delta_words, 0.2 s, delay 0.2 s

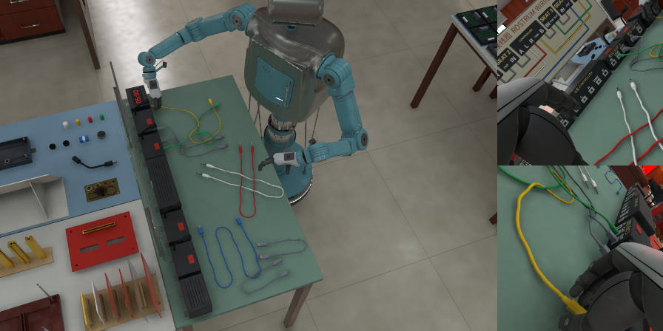R -366 1760 1476, -10 99 -3, 34 0 -94, 22, tips 15 28 125, 21 66 125, 5 65 125. L 176 1612 1025, -29 96 1, 96 29 -2, 96, tips 15 12 123, 21 -106 124, 4 -106 125. Base. Camera 1795, 4 84 54, 100 -4 0

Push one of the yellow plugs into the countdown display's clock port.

R right 2 down 7 near 4 cw 4 close 11t500506500i500495500m500495500 L right 0 B500500500
